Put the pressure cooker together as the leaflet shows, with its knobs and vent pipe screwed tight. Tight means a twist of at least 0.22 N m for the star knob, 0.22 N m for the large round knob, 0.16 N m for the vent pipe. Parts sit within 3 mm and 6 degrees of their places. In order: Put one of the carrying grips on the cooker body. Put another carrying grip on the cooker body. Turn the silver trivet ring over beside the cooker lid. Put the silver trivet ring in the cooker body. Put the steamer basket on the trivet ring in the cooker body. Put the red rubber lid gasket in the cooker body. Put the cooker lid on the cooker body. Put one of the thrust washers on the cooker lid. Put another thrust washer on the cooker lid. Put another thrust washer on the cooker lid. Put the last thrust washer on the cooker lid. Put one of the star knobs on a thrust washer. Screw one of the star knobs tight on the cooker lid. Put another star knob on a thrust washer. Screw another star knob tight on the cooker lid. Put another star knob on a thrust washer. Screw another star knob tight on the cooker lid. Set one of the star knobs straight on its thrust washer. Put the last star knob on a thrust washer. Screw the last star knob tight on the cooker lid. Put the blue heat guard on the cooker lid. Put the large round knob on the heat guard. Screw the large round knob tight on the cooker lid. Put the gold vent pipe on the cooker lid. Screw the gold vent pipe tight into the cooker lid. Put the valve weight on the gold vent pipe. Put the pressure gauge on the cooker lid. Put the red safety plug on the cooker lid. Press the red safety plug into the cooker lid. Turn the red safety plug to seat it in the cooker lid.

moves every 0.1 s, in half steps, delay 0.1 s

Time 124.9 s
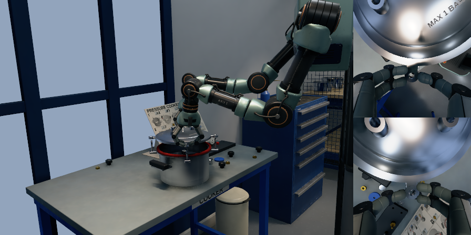C512 R507594618487598484401488510017t500481630i512516632m488515632e593540611 L506593549487598515599512509017t500518630i512485632m488484632e588556516

R506496499t500513493i500484488m500488492
hold
hold
R504496498 L504498498
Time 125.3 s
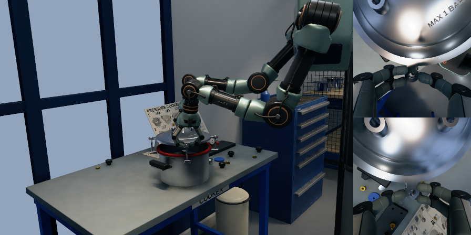C512 R508595618487598484401488510017t500481630i512516632m488515632e593540611 L507594549487598515599512509017t500518630i512485632m488484632e588556516

R502500496 L504502498
R502504498 L506504499500498500500
R502502498 L506502499
R504500498 L504502498
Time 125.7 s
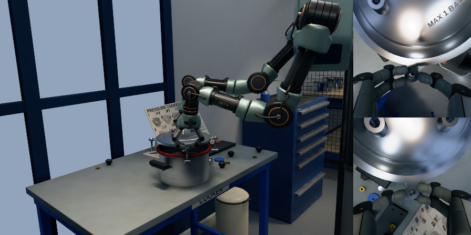C512 R507596618487598484401488510017t500481630i512515632m488515632e593540611 L507596549487598515599511509017t500518630i512485632m488484632e588556516

R506500499 L502500498
hold
L504496500
hold
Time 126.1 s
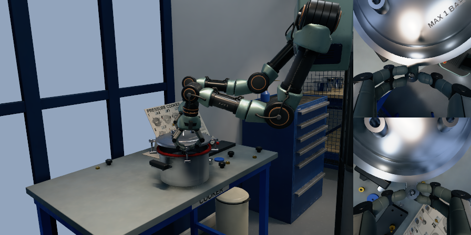C512 R508597618487598484401488510017t500481630i512515632m488515632e593540611 L507597549487598515599511509017t500518630i512485632m488484632e588556515

hold
R504504498 L504506500
R504514500 L504518500
R504520500 L506524499
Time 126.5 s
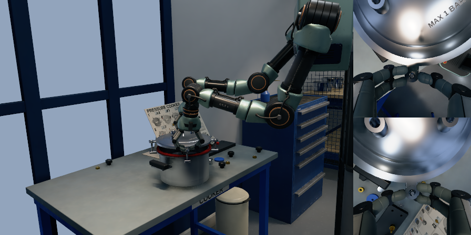C512 R508599618487598484401488510017t500481630i512515632m488515632e593540611 L507599549487598515599511509017t500518630i512485632m488484632e589556515

R502520500 L504520498
R502516500 L504516498
R504510500 L504510498
R504502500 L504502498
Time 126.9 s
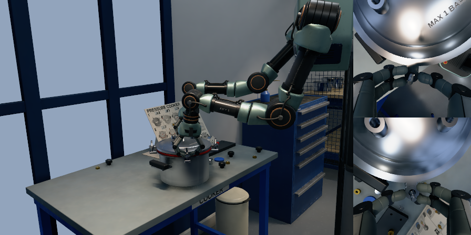C512 R507604618487598484401488509017t500481630i512515632m488515632e593540612 L507604549487598515599511509017t500518630i512485632m488484632e590557514

hold
hold
R504498500t500510495i500488492m500491495 L504502498t500490495i500510494m500511493
Rt500504498i500495497m500497498 Lt500497498i500503498m500504498
Rt500499500i500501500m500501500 Lt500501500i500499500m500499500
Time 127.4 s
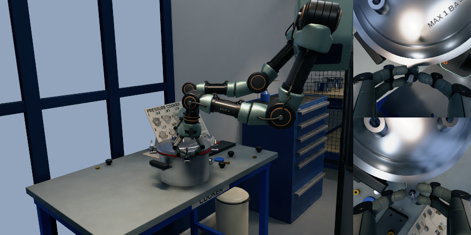C512 R507604618487598484401488510017t500481630i512515632m488515632e593540612 L507604549487598515599512509017t500518629i512485632m488483632e589557514

Rt500497500i500502500m500502500 Lt500502500i500498500m500498500
Rt500496500i500504500m500504500 Lt500504500i500496500m500496500
R502500498t500495500i500505500m500505500 Lt500505500i500495500m500495500
Rt500494500i500509499m500509499 Lt500506500i500490499m500492499
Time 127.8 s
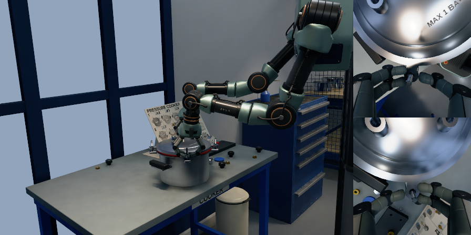C512 R508604618486598484401488510021t500479630i512518632m488517632e593540612 L507604549487598515599512509021t500520629i512482631m488481632e590557514

Rt500496500i500506499m500507499 Li500492499m500495499
Ri500504499 Li500496499
Ri500501499
Li500501500
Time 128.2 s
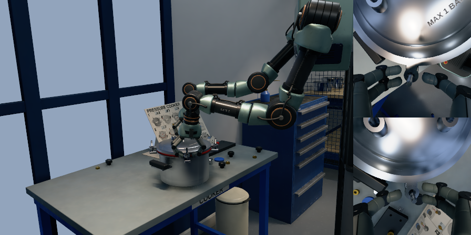C512 R507605618486598484401488510034t500473630i512525631m488525631e593540612 L507605548487598515599512509034t500526629i512474630m488475631e590557514

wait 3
L502496500
R502494500
R504492500 L502492498
R504484500 L502486498
R506476501 L502478498
